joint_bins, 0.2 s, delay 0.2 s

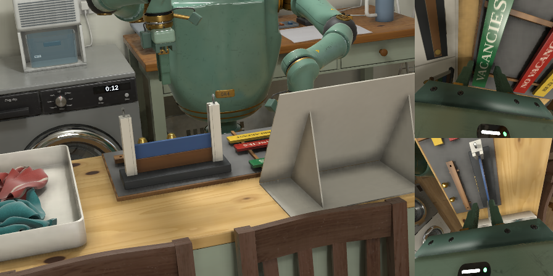R joints 112 20 -94 53 -122 122 -108, 613 -184 1120, 0 0 -100, 99 17 0, 24. L joints 83 16 -80 57 109 -105 -7, 603 140 903, 0 0 -100, -98 -17 0, 46. Torso joints 327. Camera 2184 -195 1550, -93 6 -35, 9 99 -7

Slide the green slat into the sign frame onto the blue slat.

126 118 140 137 120 136 143 55 126 127 128 126 126 130 126 106 128
